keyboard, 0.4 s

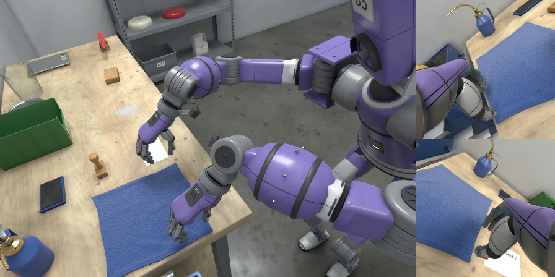R -194 541 515, -1 100 0, -90 -1 -43, 44, tips 15 18 124, 21 76 125, 4 76 125, -12 77 122. L -93 561 308, -1 100 -1, 90 2 43, 44, tips 15 -17 125, 21 -76 126, 4 -76 125, -12 -77 122. Camera 767, -7 69 72, 99 10 0

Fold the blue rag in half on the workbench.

R> d1 f14 L> f7
